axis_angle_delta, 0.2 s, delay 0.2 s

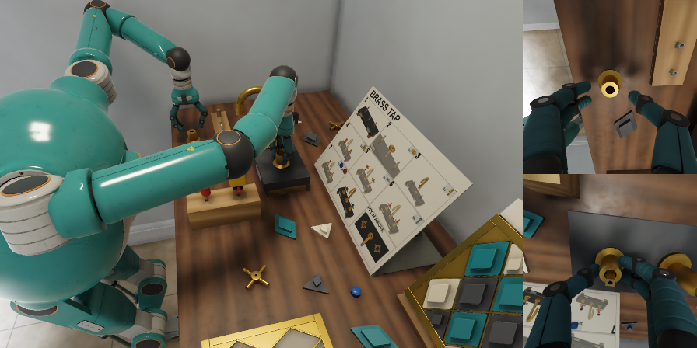R 556 88 97, 0 -1 -100, -17 98 -1, 22, tips 0 -21 146, 12 19 146, -12 18 146. L 300 372 68, 0 0 -100, 100 -10 0, 53, tips 0 35 145, 12 -34 146, -12 -34 146. Base. Camera 348 -658 692, 15 74 -65, 98 -21 -2

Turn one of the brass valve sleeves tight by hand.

right position: 0.1 0.2 0.0; rotation: 0.01 -0.01 -1.00 47.0; gripper: 0.8; thumb: 0.0 1.8 -0.7; index: 0.0 -1.2 -0.4; middle: 0.0 -1.3 -0.5
left position: 0.0 0.1 0.0; gripper: 5.2; thumb: 0.0 0.0 0.0; index: 0.0 0.1 0.0; middle: 0.0 0.0 0.0
base: 0.0 0.0 0.0
